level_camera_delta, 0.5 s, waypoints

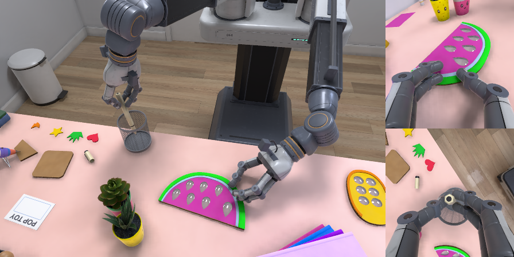R -206 457 519, -27 96 10, 67 11 73, 6, tips 0 -11 145, 12 12 147, -12 11 146. L 89 581 326, -80 49 -34, -25 24 94, 20, tips 0 19 145, 12 -18 147, -12 -18 147. Camera 606, -3 74 67, 100 4 0

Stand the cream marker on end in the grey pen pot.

R499527499499499498494t500504499i500496498m500499500 L499503501500500499506t500506501i500500500m500500500
